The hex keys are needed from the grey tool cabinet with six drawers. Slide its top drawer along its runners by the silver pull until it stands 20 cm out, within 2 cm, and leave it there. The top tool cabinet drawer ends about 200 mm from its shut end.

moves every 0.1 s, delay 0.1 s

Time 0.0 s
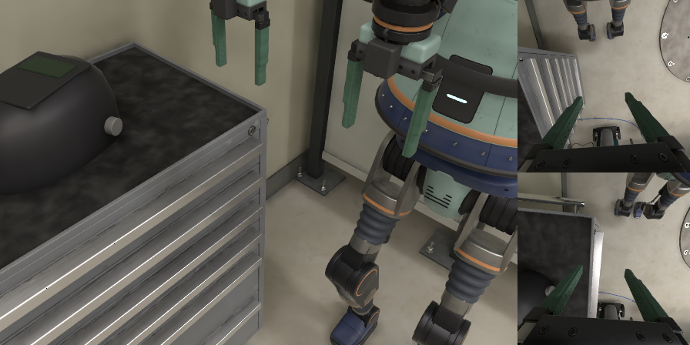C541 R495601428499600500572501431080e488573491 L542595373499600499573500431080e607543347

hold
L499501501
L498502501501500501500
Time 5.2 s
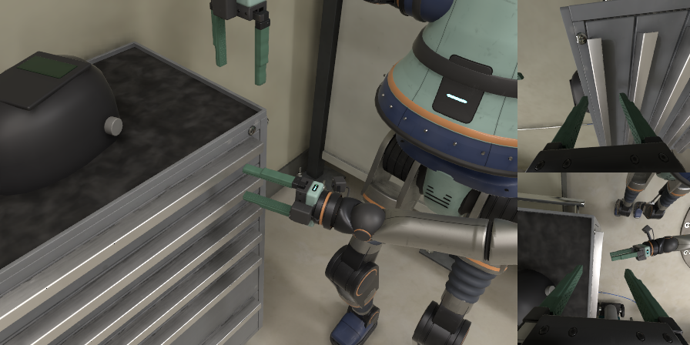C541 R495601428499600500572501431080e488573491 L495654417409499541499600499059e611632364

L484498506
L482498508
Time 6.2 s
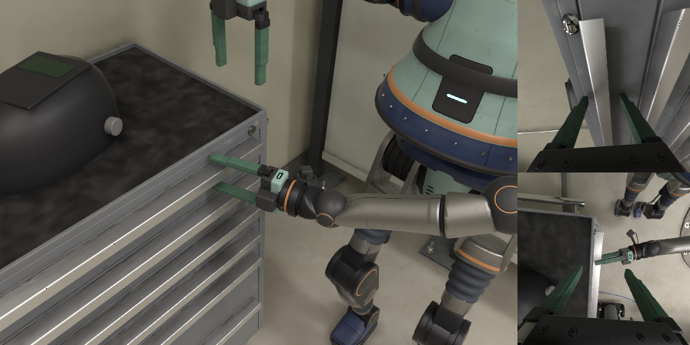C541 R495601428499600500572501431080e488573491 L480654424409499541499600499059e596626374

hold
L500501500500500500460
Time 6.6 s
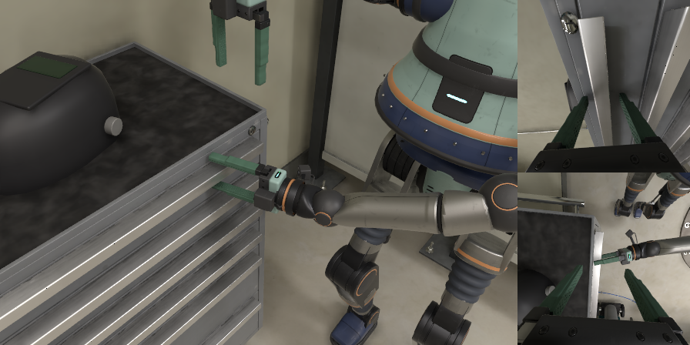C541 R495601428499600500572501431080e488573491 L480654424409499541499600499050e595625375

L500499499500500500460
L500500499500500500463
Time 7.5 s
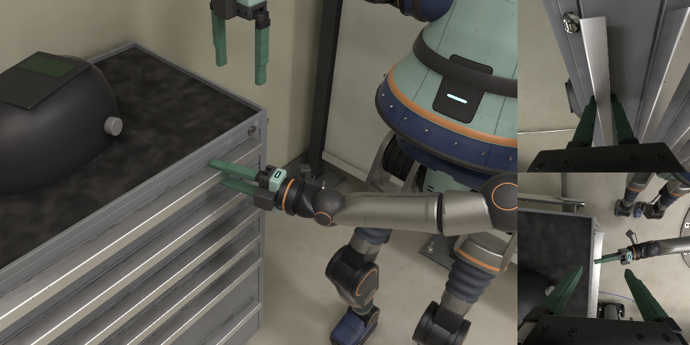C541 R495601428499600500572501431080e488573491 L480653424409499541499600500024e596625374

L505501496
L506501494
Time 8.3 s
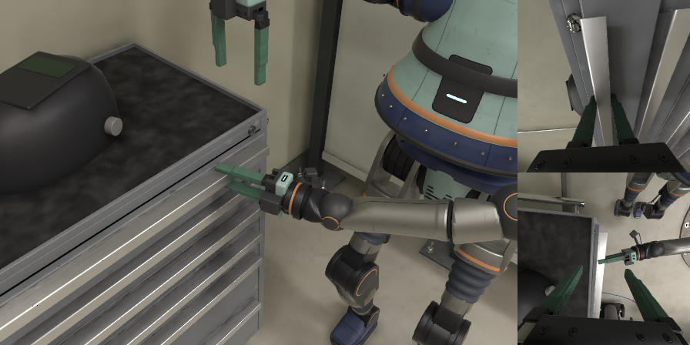C541 R495601428499600500572501431080e488573491 L484653420409500541499600499024e600627369

L509501492
L509501492
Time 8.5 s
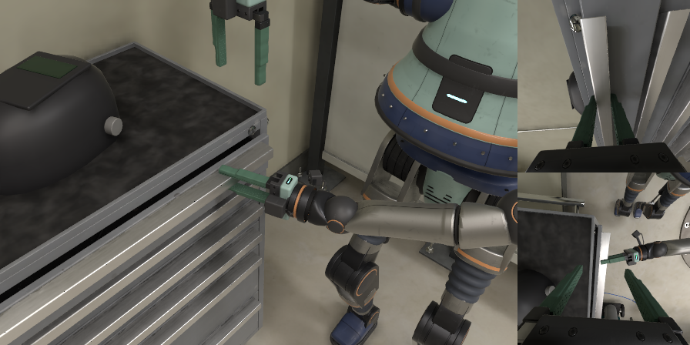C541 R495601428499600500572501431080e488573491 L486653419409500541499600499024e602627367

L510501491
L510501491
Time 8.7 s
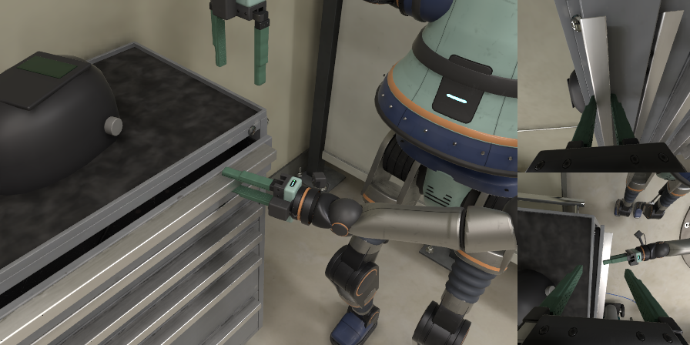C541 R495601428499600500572501431080e488573491 L487653417409500541499600499024e604628365

L511501491
L510502491
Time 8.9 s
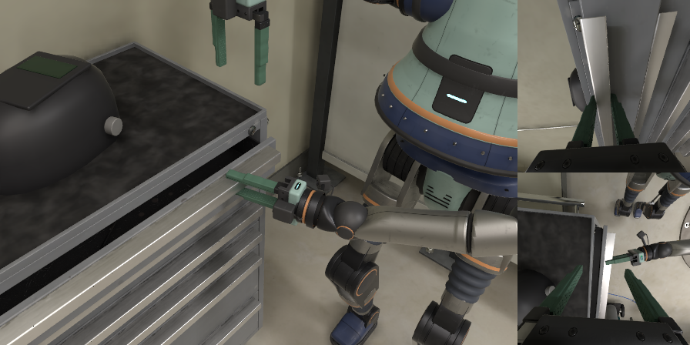C541 R495601428499600500572501431080e488573491 L489653415409500541499600499024e606628363

L510502491
L511502490
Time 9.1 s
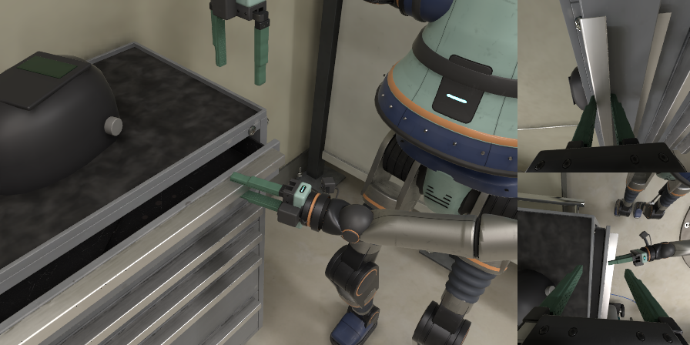C541 R495601428499600500572501431080e488573491 L491653413409500541499600499024e608628361

L512501489
L512501489
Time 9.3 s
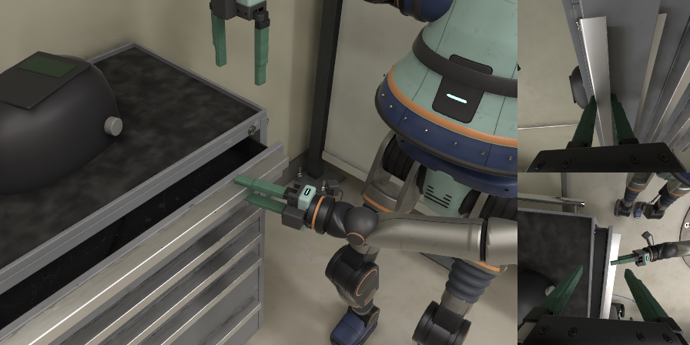C541 R495601428499600500572501431080e488573491 L493653411409500541499600499024e610628359

L511501490
L511501490
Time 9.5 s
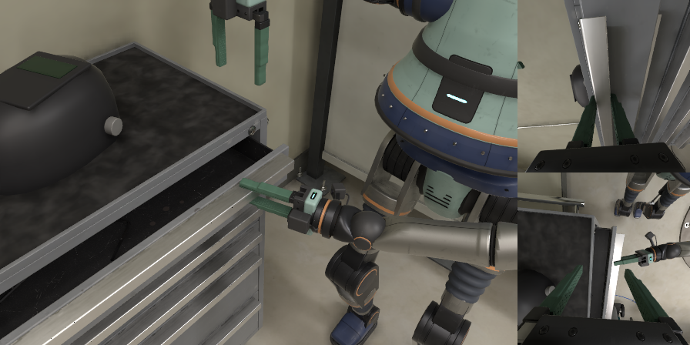C541 R495601428499600500572501431080e488573491 L496653409409500541499600499024e612628357

L512501489
L512501489
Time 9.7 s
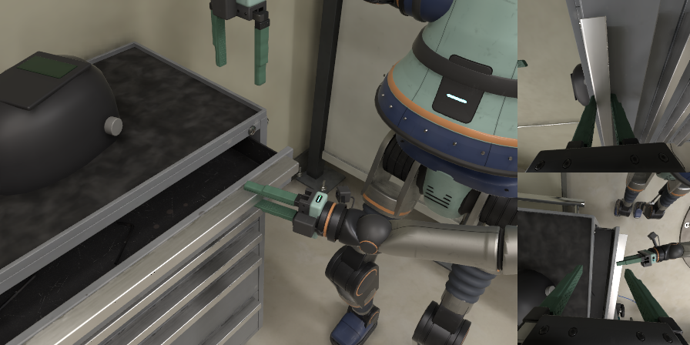C541 R495601428499600500572501431080e488573491 L497653408409500541499600499024e613627356

L512502489e509496490
L511502489e509496490
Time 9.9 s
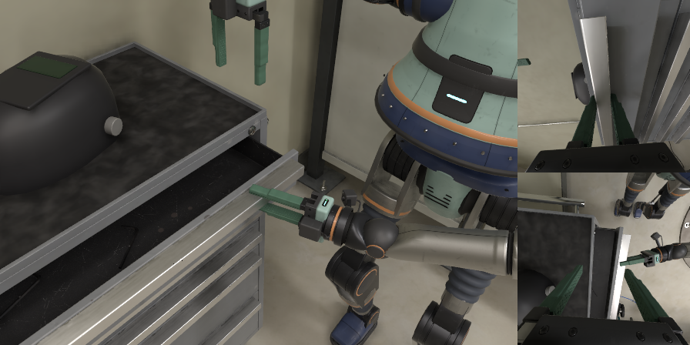C541 R495601428499600500572501431080e488573491 L500653405409500541499600499024e617626353

L511502489e510497491
L511502489e510497492
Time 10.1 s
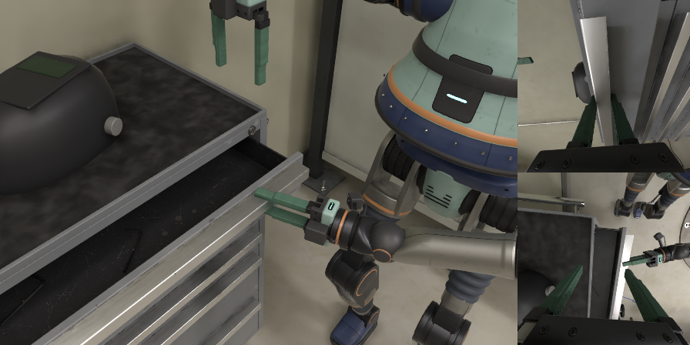C541 R495601428499600500572501431080e488573491 L503653403409499541499600499024e619626351

L511502489e510497492
L511502490e510497492
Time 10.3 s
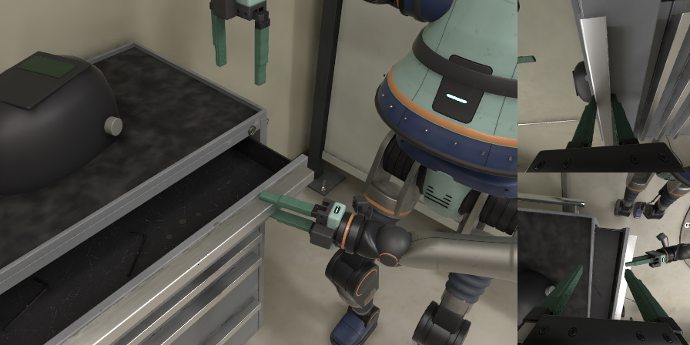C541 R495601428499600500572501431080e488573491 L505653401409499541499600499024e621625349

L510501490e509497493
L510501491e509497494
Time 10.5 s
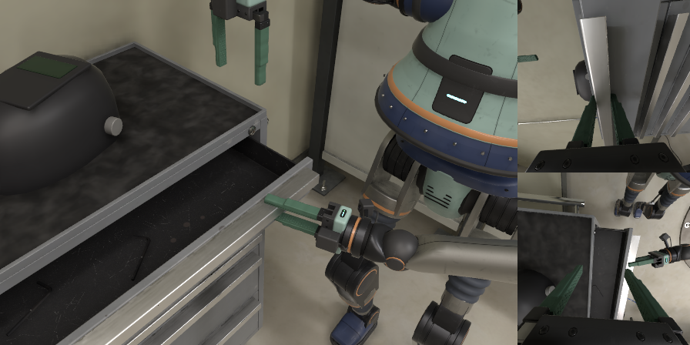C541 R495601428499600500572501431080e488573491 L507653399409499541499600499024e622624348

L509501491e508497494
L508501492e508497495
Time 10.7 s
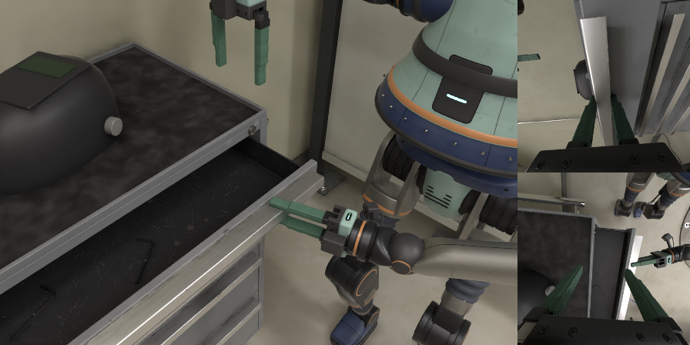C541 R495601428499600500572501431080e488573491 L509653397409499541499600499024e624623346

L508501492e507497495
L509501492e508497495
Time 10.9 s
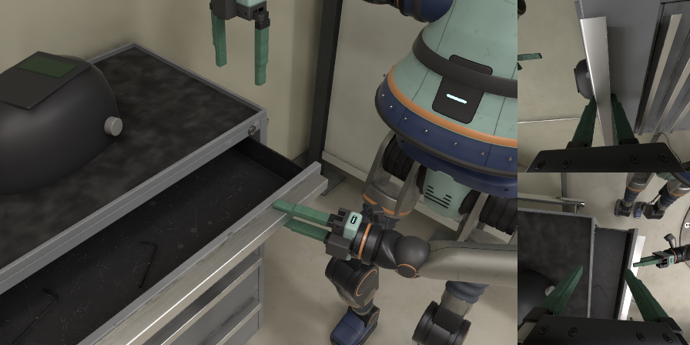C541 R495601428499600500572501431080e488573491 L510653396409499541499600499024e625623345

L508501492e508497495
L507501492e506497496
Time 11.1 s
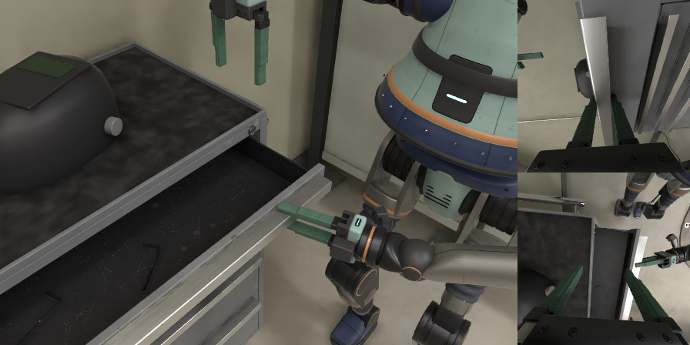C541 R495601428499600500572501431080e488573491 L512653394409499541499600499024e627622344

L506501493e506498496
L506501493500499500500e506498496
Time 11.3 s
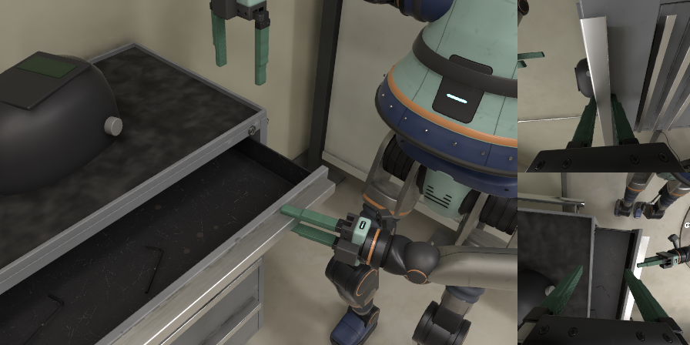C541 R495601428499600500572501431080e488573491 L514653393409499541499600499024e628621343

L506501494
L505501495
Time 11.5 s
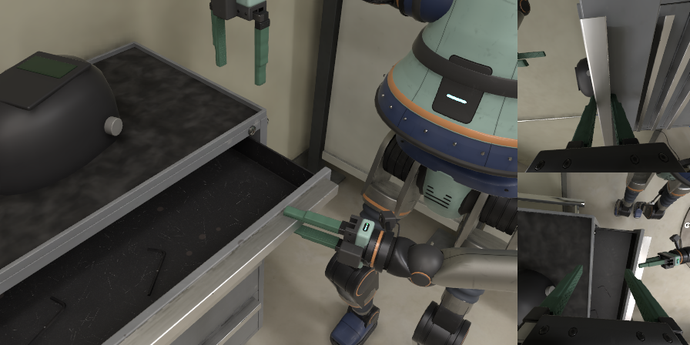C541 R495601428499600500572501431080e488573491 L515653392409499541499600499024e629621342

L504501496
L503501497
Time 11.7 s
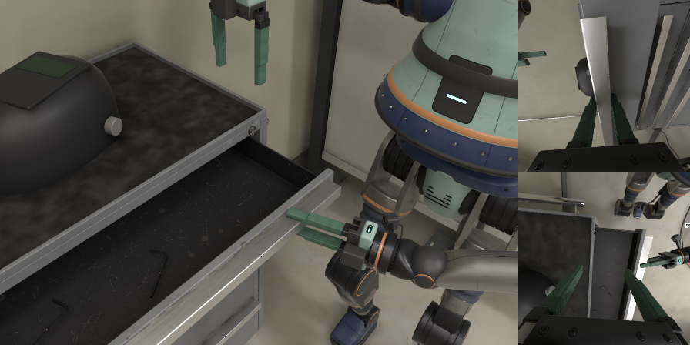C541 R495601428499600500572501431080e488573491 L516653391409499541499600499024e629620342

L503501497
hold
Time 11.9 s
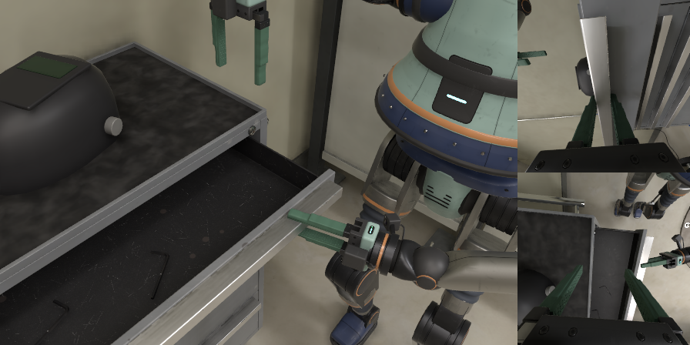C541 R495601428499600500572501431080e488573491 L516653390409499541499600499024e630620342

L502501498
hold
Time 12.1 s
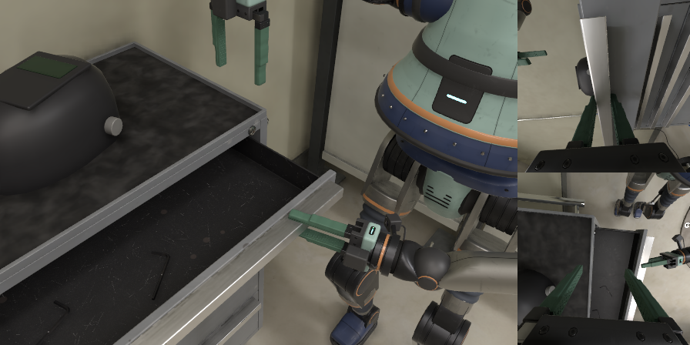C541 R495601428499600500572501431080e488573491 L516653390409499541499600499024e630620342

hold
L500500500500500500500
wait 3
L500500500500500500540
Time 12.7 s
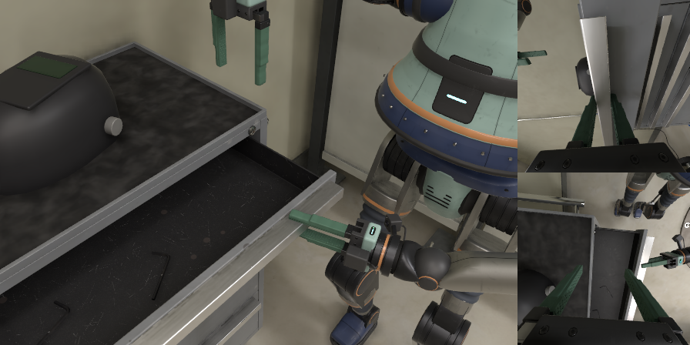C541 R495601428499600500572501431080e488573491 L516653390409499541499600499024e630620342

L500500500500500500540
L500500500500500500540
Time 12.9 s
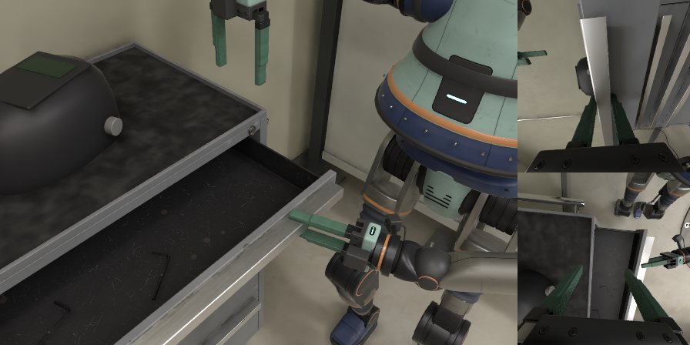C541 R495601428499600500572501431080e488573491 L516653390409500541499600499033e630620342

L500499500500500500540
L500499500500500500538
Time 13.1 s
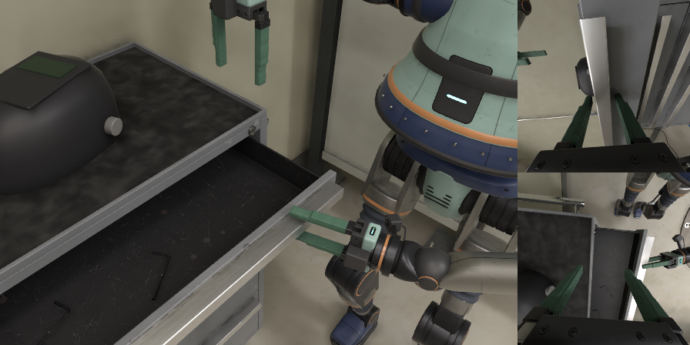C541 R495601428499600500572501431080e488573491 L516653390409500541499600499051e630620342

hold
hold
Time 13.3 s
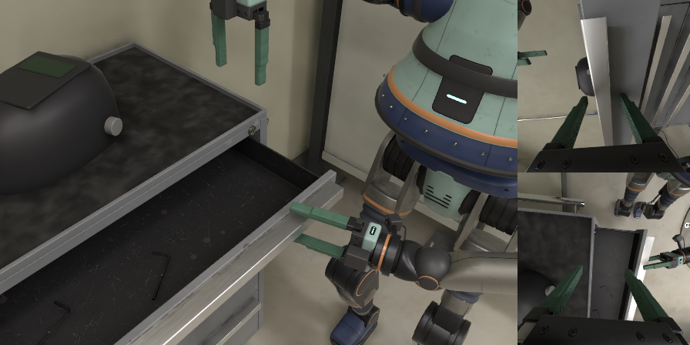C541 R495601428499600500572501431080e488573491 L516653390409500541499600499069e630620342

hold
hold
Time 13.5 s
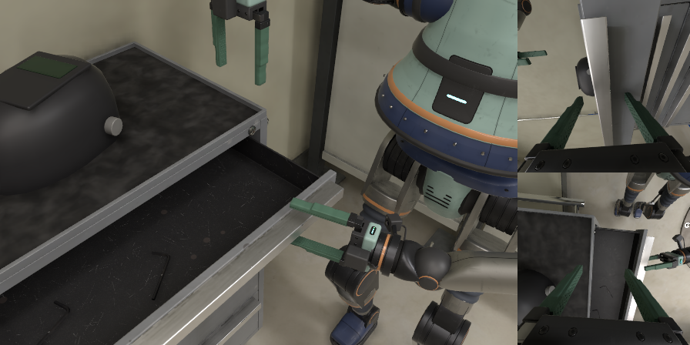C541 R495601428499600500572501431080e488573491 L516653390409500541499600499080e630620342

L502501499
L506502497
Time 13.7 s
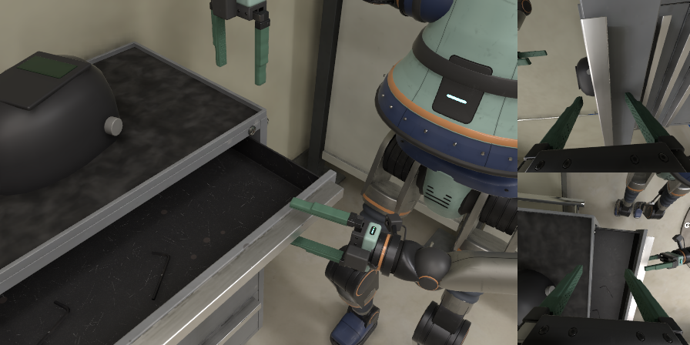C541 R495601428499600500572501431080e488573491 L517653390409500541499600499080e630620342

L510502495
L514501493
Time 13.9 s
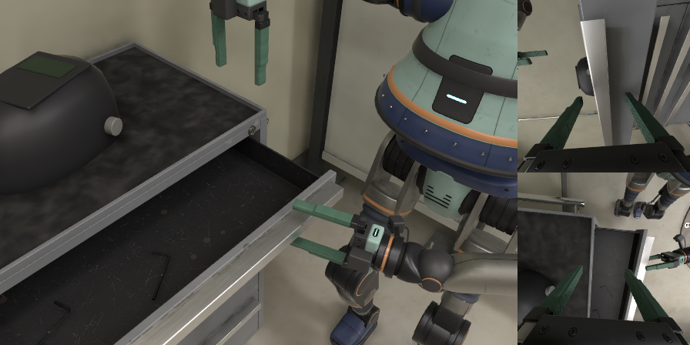C541 R495601428499600500572501431080e488573491 L519654389409500541499600499080e632620341

L518500491
L521499491
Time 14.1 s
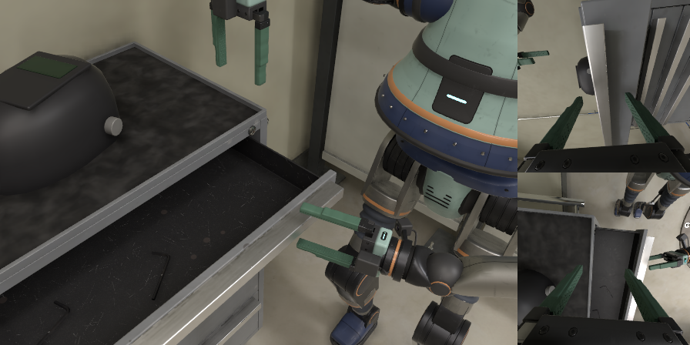C541 R495601428499600500572501431080e488573491 L522654387409500541499600499080e635619339

L523499490
L524500489
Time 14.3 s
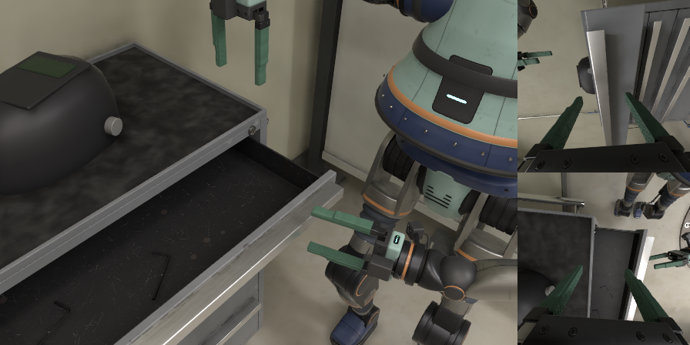C541 R495601428499600500572501431080e488573491 L528653385409500541499600499080e640617338

L523500489
L523500490
